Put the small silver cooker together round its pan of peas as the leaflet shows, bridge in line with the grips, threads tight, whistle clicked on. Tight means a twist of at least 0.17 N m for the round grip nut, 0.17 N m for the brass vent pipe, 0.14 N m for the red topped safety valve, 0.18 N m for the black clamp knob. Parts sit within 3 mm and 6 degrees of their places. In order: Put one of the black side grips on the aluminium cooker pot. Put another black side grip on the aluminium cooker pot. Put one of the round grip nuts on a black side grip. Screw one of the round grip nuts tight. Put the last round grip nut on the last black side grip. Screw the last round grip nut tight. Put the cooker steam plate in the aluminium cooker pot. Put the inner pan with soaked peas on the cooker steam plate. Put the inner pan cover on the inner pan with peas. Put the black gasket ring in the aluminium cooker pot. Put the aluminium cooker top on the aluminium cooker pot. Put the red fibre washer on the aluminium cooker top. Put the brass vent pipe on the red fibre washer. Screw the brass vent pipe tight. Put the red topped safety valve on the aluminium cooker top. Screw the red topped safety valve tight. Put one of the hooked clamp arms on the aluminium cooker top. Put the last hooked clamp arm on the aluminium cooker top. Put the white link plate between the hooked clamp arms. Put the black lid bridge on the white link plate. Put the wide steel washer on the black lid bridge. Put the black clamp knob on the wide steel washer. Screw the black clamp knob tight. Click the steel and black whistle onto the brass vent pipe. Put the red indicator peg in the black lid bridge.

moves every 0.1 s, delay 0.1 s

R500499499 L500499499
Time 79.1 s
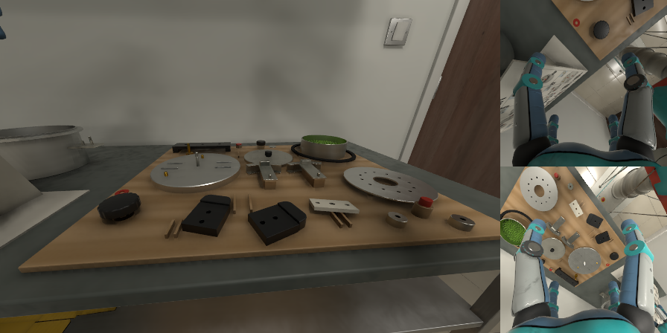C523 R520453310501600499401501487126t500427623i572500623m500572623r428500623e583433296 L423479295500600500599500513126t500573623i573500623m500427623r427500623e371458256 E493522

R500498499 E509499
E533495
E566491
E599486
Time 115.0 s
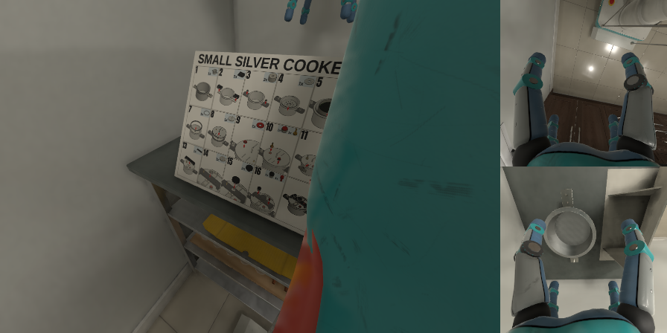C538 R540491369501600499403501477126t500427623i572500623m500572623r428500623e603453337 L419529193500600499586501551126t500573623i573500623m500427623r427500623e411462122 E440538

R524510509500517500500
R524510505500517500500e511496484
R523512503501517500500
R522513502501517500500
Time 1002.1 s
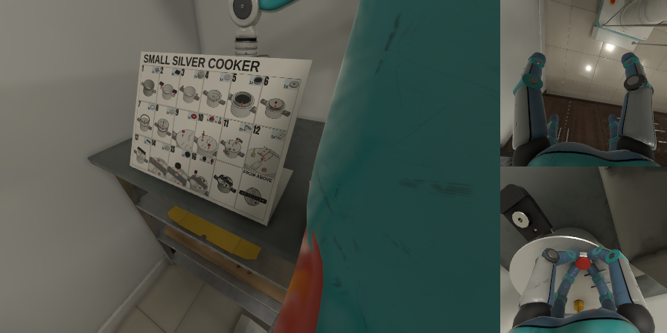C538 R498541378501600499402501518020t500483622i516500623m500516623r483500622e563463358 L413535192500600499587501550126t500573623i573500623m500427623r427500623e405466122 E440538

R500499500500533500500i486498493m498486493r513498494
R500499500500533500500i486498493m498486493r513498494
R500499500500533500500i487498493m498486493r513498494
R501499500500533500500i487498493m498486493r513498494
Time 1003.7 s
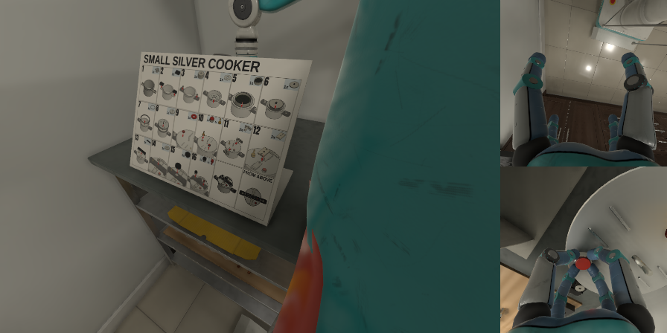C538 R499547382499600500556501583020t500483622i516500622m500516623r483500622e564468362 L415541194500600499586501551126t500573623i573500623m500427623r427500623e408472124 E440538

R502498500500533500500i487498494m498486493r513498494
R501498500500528500500i487498494m498486493r513498494
R501498500500515500500i487498494m498486493r513498494
Ri487498494m498486493r513498494
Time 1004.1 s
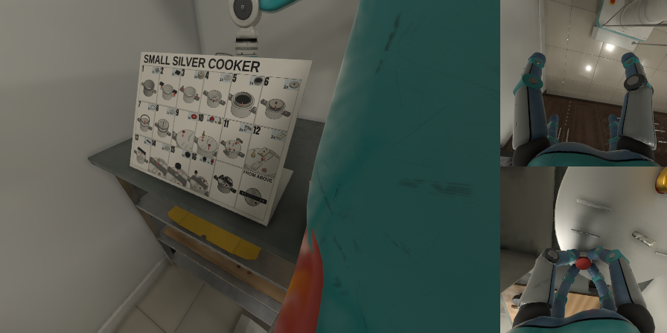C538 R499546381499600500588500548020t500483622i516500623m500516623r483500622e564468362 L415541194500600499586501550126t500573623i573500623m500427623r427500623e408472124 E440538

Ri487498494m498486493r513498494
Rt500511494i487498494m498486493r513498494
Ri487498494m498486493r513498494
Rt500510495i487498494m498486493r513498494
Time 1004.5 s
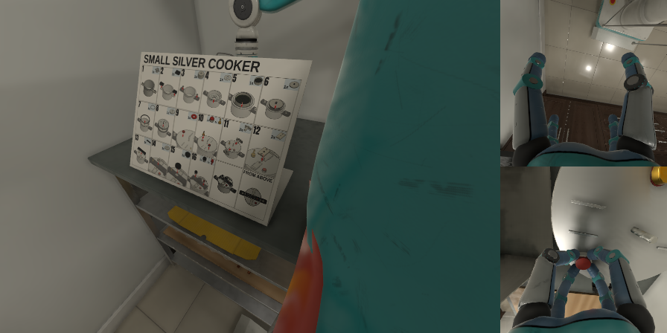C538 R499547381499600500589501545020t500483622i516500623m500516623r483500622e564468362 L415541194500600499586501550126t500573623i573500623m500427623r427500623e408472124 E440538

Ri487498494m498486493r513498494
Ri487498494m498486493r513498494
Ri487498494m498486493r513498494
Rt500507497i491499496m499491496r509499496
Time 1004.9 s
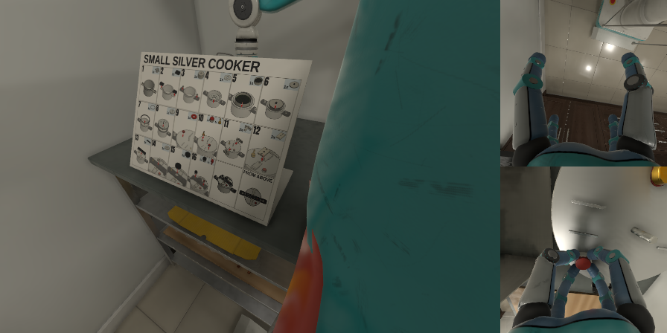C538 R499547381499600500589500545020t500483622i516500623m500516623r483500622e564468362 L415541194500600499586501550126t500573623i573500623m500427623r427500623e408472124 E440538

Rt500502499i498500499m500498499r502500499
Rt500499500i501500500m500501500r499500500
Rt500498500i502500500m500502500r498500500
Rt500497500i503500500m500503500r497500500
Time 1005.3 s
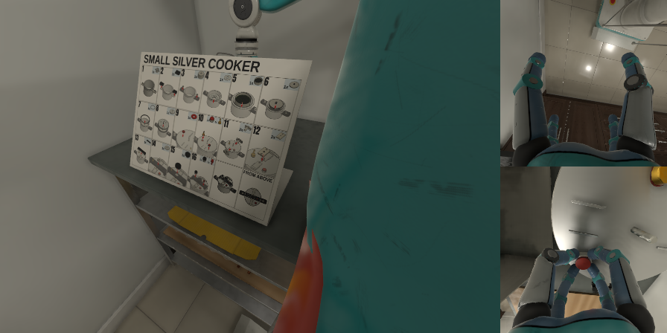C538 R499546382499600500589500545023t500481623i518500623m500518623r481500623e564468362 L415541194500600499586501551126t500573623i573500623m500427623r427500623e408472124 E440538

Rt500497500i504500500m500504500r496500500
Rt500497500r497500500
Ri503500500m500504500
Ri503500500r498500500
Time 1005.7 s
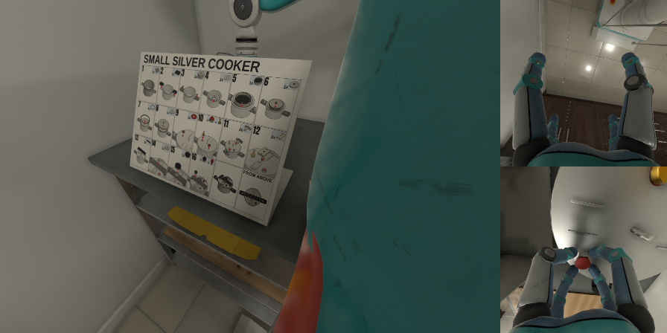C538 R500546382499600500589500545029t500478623i521500623m500521623r478500623e564468362 L415541194500600499586501550126t500573623i573500623m500427623r427500623e408472124 E440538

Rt500499500
R500498499
R499498499
hold
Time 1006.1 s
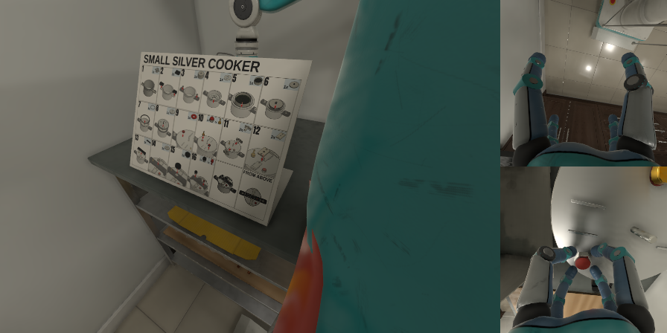C538 R500546381499600500589500545033t500477623i523500623m500523623r477500623e564468362 L415541194500600499586501550126t500573623i573500623m500427623r427500623e408472124 E440538

R499498499
R499498499
hold
hold
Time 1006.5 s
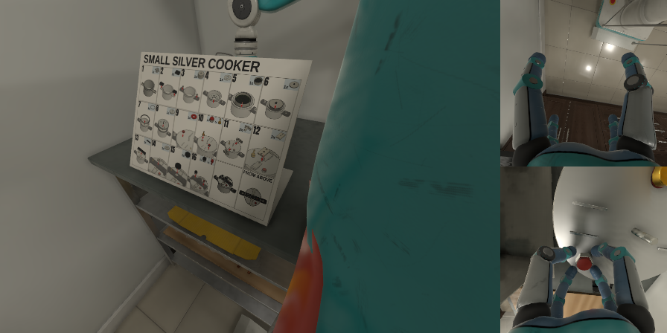C538 R499546381499600500589500545033t500477623i524500623m500523623r476500623e564468362 L415541194500600499586501550126t500573623i573500623m500427623r427500623e408472124 E440538

R500499500500479500500
R500499500500457500500e499497500
R501498500500448500500
R501498500500448500500
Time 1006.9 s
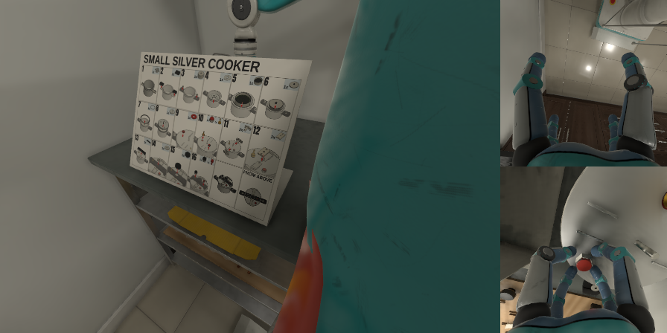C538 R499547381499600500571500570033t500477623i524500623m500523623r476500623e563468362 L415541194500600499586501550126t500573623i573500623m500427623r427500623e408472124 E440538

R501499500500448500500
R501498500500448500500
R501498499500448500500
R501498499500447500500
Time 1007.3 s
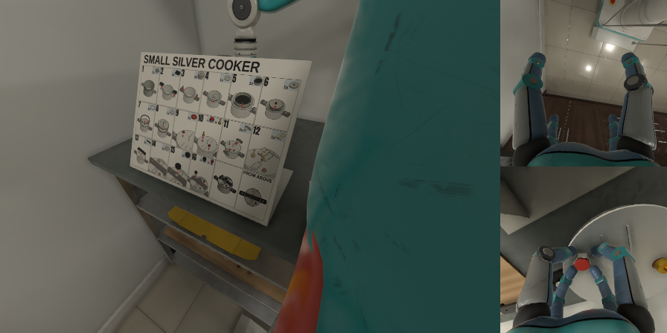C538 R498547382499600500501500600033t500477623i524500623m500523623r476500623e564468362 L415541194500600499586501551126t500573623i573500623m500427623r427500623e408472124 E440538

R500498500500447500500
R500498500500448500500
R500499500500448500500
R501499500500448500500
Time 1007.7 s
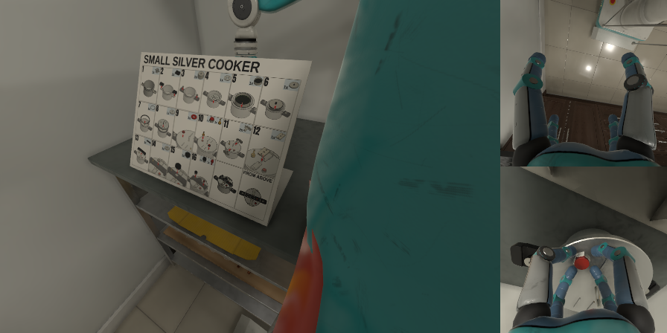C538 R498546381500600499430500571033t500477623i524500623m500523623r476500623e564469362 L415541194500600499586501550126t500573623i573500623m500427623r427500623e408472124 E440538

R501498500500448500500e499498500
R501498500500448500500
R501498499500448499500
R501498499500447499500
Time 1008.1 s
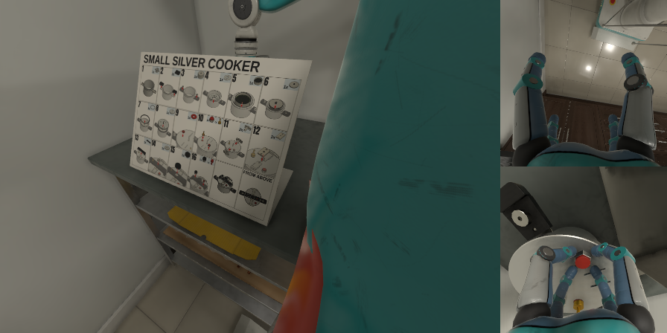C538 R498546381500600499400500501033t500477623i524500623m500523623r476500623e564468362 L415541194500600499586501550126t500573623i573500623m500427623r427500623e408472124 E440538

R500499499500447500500
R500499500500448500500
R500499500500448500500
R500498500500448500500
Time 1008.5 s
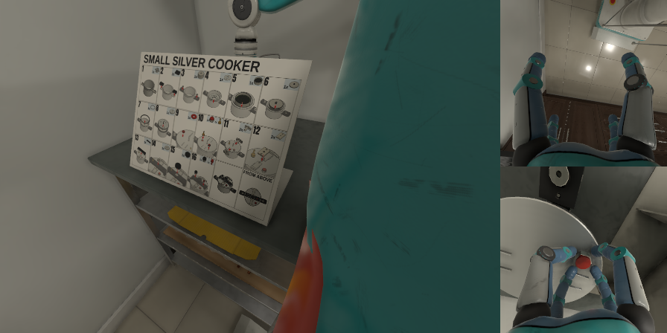C538 R498547381501600500429501430033t500477623i524500623m500523623r476500623e564469362 L415541194500600499586501550126t500573623i573500623m500427623r427500623e408472124 E440538

R500498500500447500500e499497500
R501498500500448500500
R500498500500448500500
R501498499500451500500
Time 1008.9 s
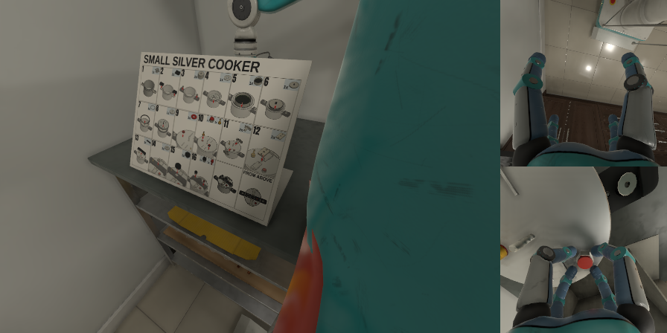C538 R498547381501600501499501400033t500477623i524500623m500523623r476500623e564469362 L415541194500600499586501551126t500573623i573500623m500427623r427500623e408472124 E440538

R501498499500469500500
hold
hold
hold
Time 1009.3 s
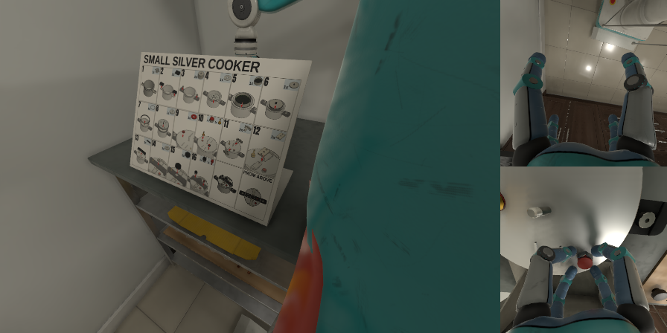C538 R499547381501600501544501410033t500477623i524500623m500523623r476500623e564469362 L415541194500600499586501551126t500573623i573500623m500427623r427500623e408472124 E440538

Rt500504500i495500500m500495500r504500500
hold
Rt500504500m500495500r504500500
Rt500504500i495500500m500494500r504500500
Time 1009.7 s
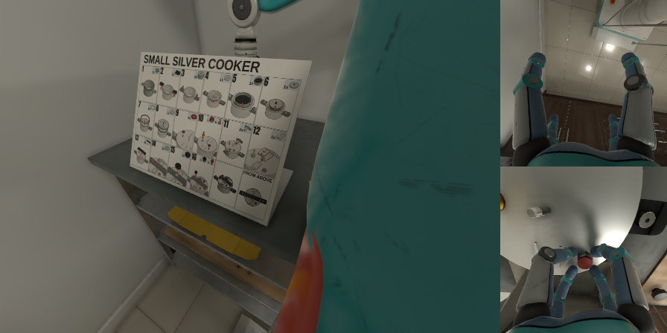C538 R499547381501600501544501410028t500479623i521500623m500521623r479500623e564469362 L415541194500600499586501550126t500573623i573500623m500427623r427500623e408472124 E440538

Rt500504500i500500499m500494500r504500500
Rt500504501i501500500m500499500r504500501
Rt500499500r504500500
R500499500m500500499r505500500
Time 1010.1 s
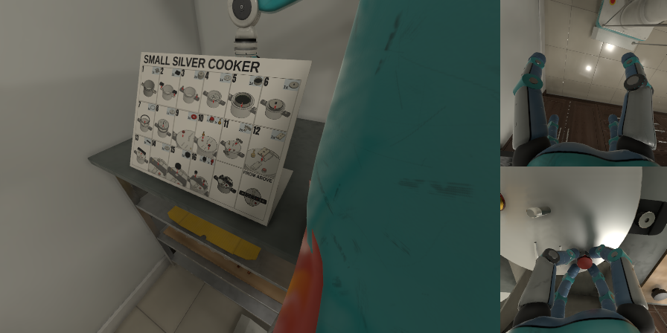C538 R499546381501600501544501410022t500482624i520500623m500518624r483500623e564469362 L415541194500600499586501550126t500573623i573500623m500427623r427500623e408472124 E440538

Ri499500500r506500500
Rt500504498i496500498m500494497r504500498
Rt500508497i491500496m500489495r508500495
Rt500510497i488500495m500487494r510500494
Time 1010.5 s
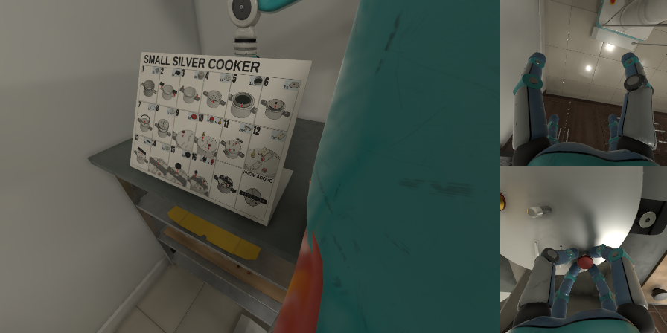C538 R498547381501600501544501410023t500482623i521500623m500518624r485500624e564469362 L415541194500600499586501550126t500573623i573500623m500427623r427500623e408472124 E440538

hold
Rt500507497i490500496
Rt500507497
hold
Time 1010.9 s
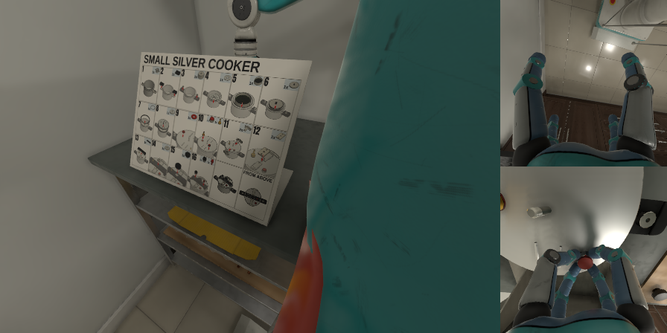C538 R498547381501600501544501410020t500484623i519500623m500517623r486500623e564469362 L415541194500600499586501550126t500573623i573500623m500427623r427500623e408472124 E440538

hold
R501498500500507500500
R501498500500515500500
R501498500500524500500
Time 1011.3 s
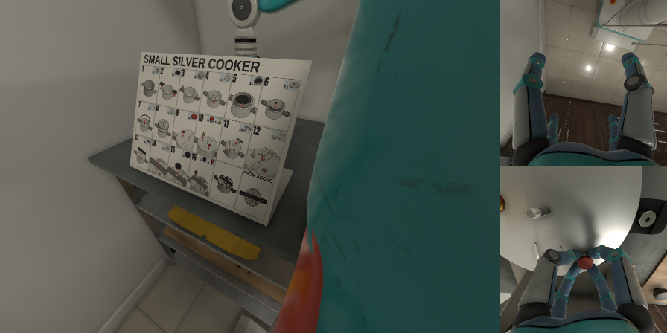C538 R498547381501600501540501409020t500484623i519500623m500517623r486500623e564469362 L415541194500600499586501550126t500573623i573500623m500427623r427500623e408472124 E440538

R500498501500530500500
R500498501500533500500
R501498500500534500500
R501498500500534500500
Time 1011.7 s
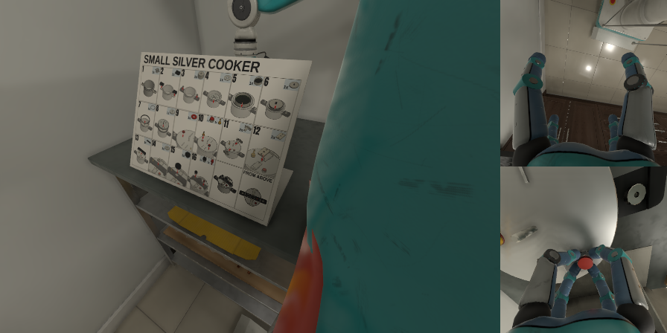C538 R498547381501600501493501400020t500484623i519500623m500517623r486500623e564469362 L415541194500600499586501550126t500573623i573500623m500427623r427500623e408472124 E440538

R501498500500534500500
R501498500500534500500
R501498500500533500500t500508496i491501496m499488495r509501496
R500498500500533500500e499496500
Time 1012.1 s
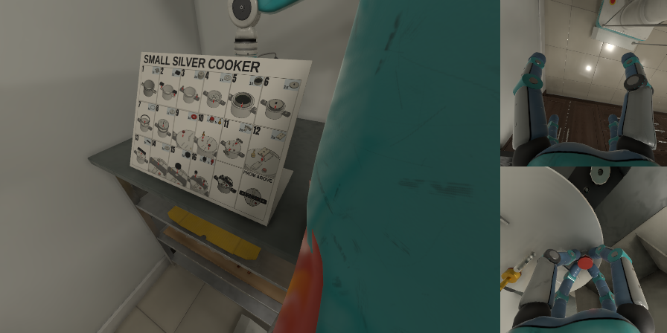C538 R498547381502600500451501413020t500484623i519500623m500517623r486500623e564469362 L415541194500600499586501550126t500573623i573500623m500427623r427500623e408472124 E440538

R500498501500534500500
R500498501500534501500
R501498500500534501500
R501498500500534500500t500509495i489501495m499486493r510501495
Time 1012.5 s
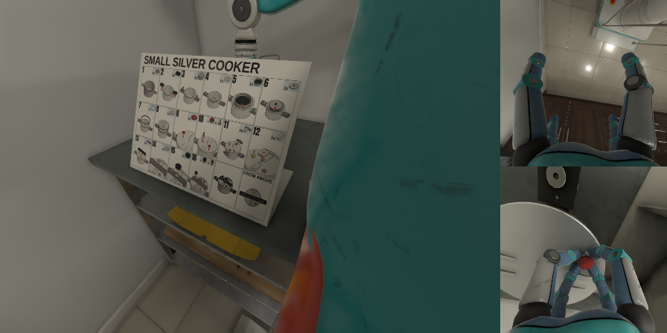C538 R498547382501600500415501448020t500484623i520500623m500517623r486500623e564469362 L415541194500600499586501550126t500573623i573500623m500427623r427500623e408472124 E440538

R501498500500534500500t500508496i490501496m499488494r508501496
R501498501500534500500i490501496m499488494r508501496
R501498501500534500500t500509496i490501496m499487494r509501496
R501498500500534500500t500510495i488501495m499486493r510501495
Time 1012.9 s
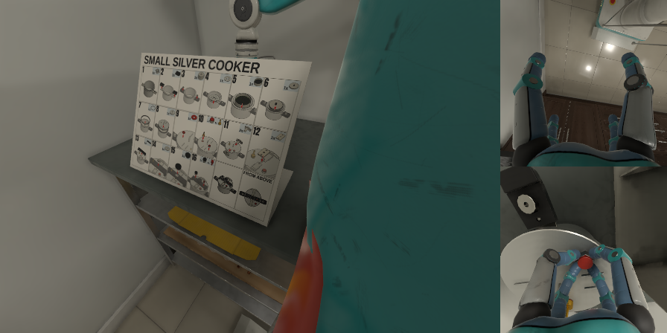C538 R498547382501600499400501496020t500484623i520500623m500517623r486500623e564469362 L415541194500600499586501550126t500573623i573500623m500427623r427500623e408472124 E440538

R501498499500534500500t500511495i486501494m499484492r512501494
R501498500500533500500t500510495i488501495m499486493r510501495
R501498500500533500500t500508496i491501496m499488494r508501496
R501498500500534500500i491501496m499488494r508501496
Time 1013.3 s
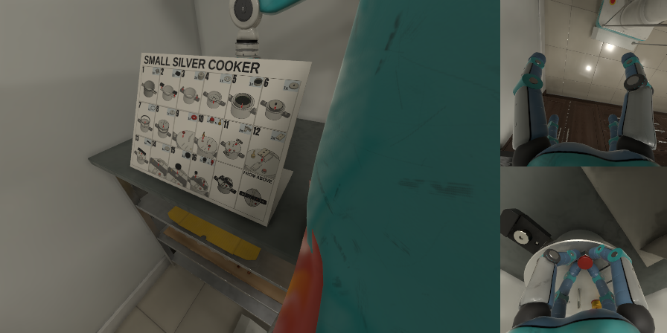C538 R499547382500600499411501545020t500484623i519500623m500517623r486500623e564469362 L415541194500600499586501550126t500573623i573500623m500427623r427500623e408472124 E440538

R501497500500534500500t500510496i489501496m498486494r510501496
R501497500500534500500t500511495i488501495m498485493r511501495
R501497500501534500500t500512494i486501494m498484492r512501494e498496500
R501497500501534500500t500511494i488501494m498485492r511501494
